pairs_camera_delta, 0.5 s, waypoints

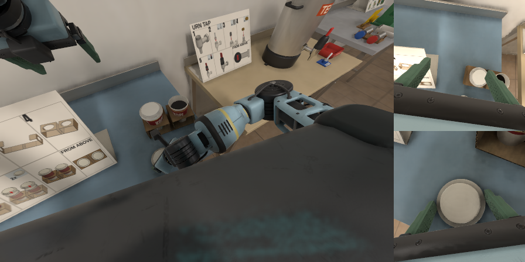R -138 105 524, -49 23 84, 45 -76 47, 91. L -294 -158 298, -23 2 97, 91 -35 22, 104. Base. Head -19 59. Camera 523, 0 -52 -86

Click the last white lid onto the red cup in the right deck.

R: position x=+0 y=-22 z=-35 rotation rx=+0.0 ry=+0.2 rz=+0.4 grip=-8 | base forward=+0 left=+0 turn_left=+0.0 | head pan=+0.1 tilt=+0.0
